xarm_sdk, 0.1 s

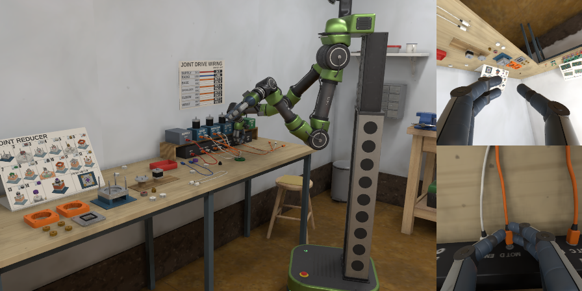R 629 -405 853, 1 -1 -100, 46 89 0, 6, tips 0 -14 144, 12 7 147, -12 12 146. L 494 496 1170, 69 41 -60, -34 91 24, 25, tips 0 21 145, 12 -21 146, -12 -20 146. Base. Camera 138 2093 1443, 24 -94 -24, -97 -25 0
right.set_servo_cartesian([629.1, -405.5, 853.1, -179.9, 0.6, 152.7])
right.set_gripper_position(39)
right.move_thumb(0.0, -13.7, 144.1)
right.move_index(11.5, 6.7, 146.8)
right.move_middle(-11.5, 11.5, 145.7)
left.set_servo_cartesian([493.6, 495.9, 1170.3, 158.5, 49.9, -176.4])
left.set_gripper_position(167)
left.move_thumb(0.0, 21.5, 145.2)
left.move_index(11.5, -20.5, 146.3)
left.move_middle(-11.5, -20.4, 146.4)
base.move(0.0, 0.0, 0.0)

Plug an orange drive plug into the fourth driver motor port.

right.set_servo_cartesian([632.7, -407.0, 854.4, -179.8, 1.9, 152.7])
right.set_gripper_position(0)
right.move_thumb(0.0, -1.2, 139.2)
right.move_index(11.5, -4.6, 141.7)
right.move_middle(-11.5, 3.3, 142.4)
left.set_servo_cartesian([493.8, 495.8, 1170.2, 158.5, 49.9, -176.4])
left.set_gripper_position(166)
left.move_thumb(0.0, 22.0, 145.0)
left.move_index(11.5, -20.9, 146.3)
left.move_middle(-11.5, -20.3, 146.4)
